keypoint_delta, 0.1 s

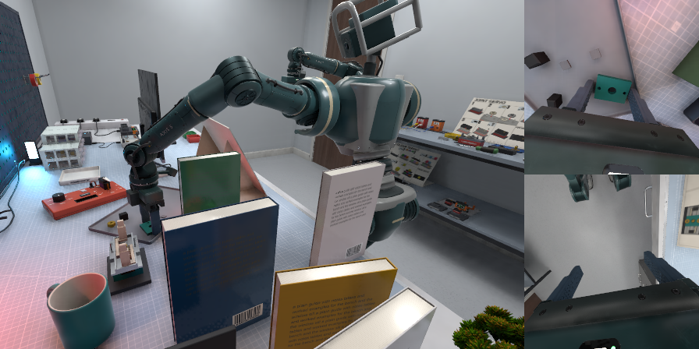R 146 143 1246, 0 100 0, -87 0 -50, 110. L -291 414 616, 0 100 0, 68 0 -73, 63. Base. Camera 432, 2 38 93, 100 -5 0

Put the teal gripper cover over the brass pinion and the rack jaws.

R500500500 L501500500499500501499499501 B500500500
